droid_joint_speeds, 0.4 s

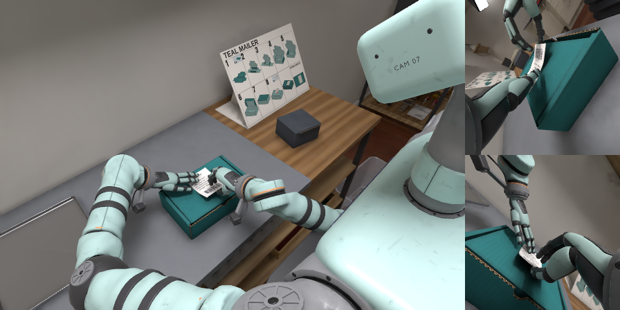R joints 10 -4 -41 116 -19 -86 68, 436 -9 955, 50 1 -87, 87 -7 50, 17, tips 12 24 104, 18 54 105, 3 54 106. L joints 61 35 -57 65 124 -71 -59, 540 73 903, 15 -11 -98, 20 98 -8, 24, tips 47 -87 62, 22 -120 82, 4 -129 86. Torso joints 304. Base. Camera 23 332 1575, 52 -51 -68, -70 -71 0

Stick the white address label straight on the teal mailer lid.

[0.01, 0.03, -0.02, 0.03, 0.02, -0.05, 0.03, 0.78, 0.000, 0.000, 0.000, 0.000, 0.000, 0.000, 0.000, 0.000, 0.000, 0.00, 0.00, 0.00, 0.00, 0.00, 0.00, 0.00, 0.88, 0.000, 0.000, 0.000, 0.000, -0.006, -0.004, 0.000, 0.000, 0.000, -0.001, 0.000, 0.000, 0.000]
